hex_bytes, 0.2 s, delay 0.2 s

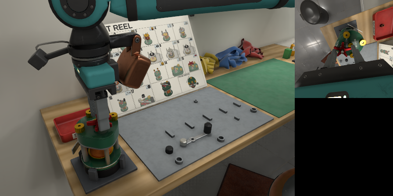R -102 258 380, 0 100 0, -47 0 89, 46. Camera 409, -1 49 87, 100 2 0

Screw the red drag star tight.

7FE7F88018007FF74E6BB
